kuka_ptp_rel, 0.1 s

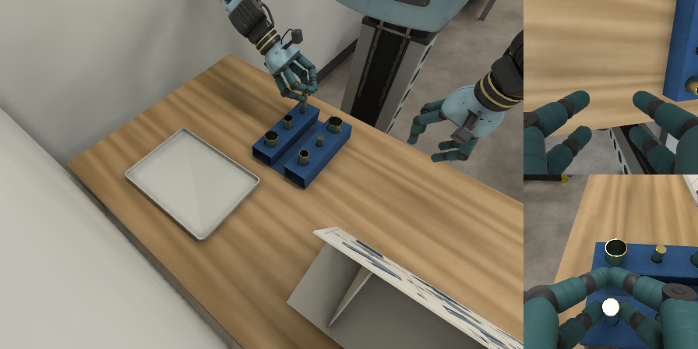R joints 44 64 -65 129 -80 47 -138, 338 -44 115, -5 79 -61, 100 7 0, 0, tips 18 -6 127, 19 4 127, -19 13 130, -19 -13 130. L joints 75 84 -74 130 -80 81 -45, 361 252 157, 0 -26 -97, -1 -97 26, 36, tips 19 27 132, 19 -26 131, -19 -26 131, -19 26 132. Torso joints 680. Base. Camera 840 243 594, -41 -38 -83, -63 77 -3

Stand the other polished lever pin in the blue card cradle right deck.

R: PTP_REL {A1 -0.28, A2 -0.04, A3 -0.14, A4 -0.20, A5 -0.11, A6 -0.19, A7 -0.34}
L: GRIP(36.3)
